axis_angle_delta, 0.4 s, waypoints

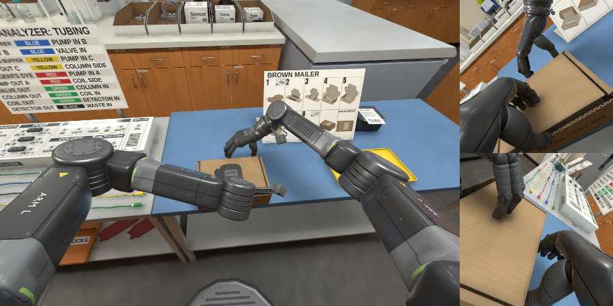R 550 -70 857, -7 11 -99, -1 99 11, 71, tips 15 4 125, 20 90 126, 4 90 125, -12 91 121, -27 92 108. L 408 -34 884, 16 1 -99, -99 -5 -16, 56, tips 15 -11 125, 21 -82 126, 4 -82 126, -13 -83 121, -28 -85 110. Base. Head -3 46. Camera 88 -5 1398, 67 -3 -74, -5 -100 0

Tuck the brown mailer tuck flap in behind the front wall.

right position: 0.0 0.0 0.0; rotation: -0.33 -0.69 0.64 0.1; gripper: 7.1; thumb: 0.0 0.1 0.0; index: 0.0 0.0 0.0; middle: 0.0 -0.1 0.0; ring: 0.0 0.0 0.0; little: 0.0 0.0 0.0
left position: -0.2 0.0 -0.8; rotation: -0.22 0.97 -0.09 0.3; gripper: 5.5; thumb: 0.0 0.0 0.0; index: 0.0 0.0 0.0; middle: 0.0 0.1 0.0; ring: 0.0 0.1 0.0; little: 0.0 0.1 0.0
base: 0.0 0.0 0.0
head: -0.1 -0.1
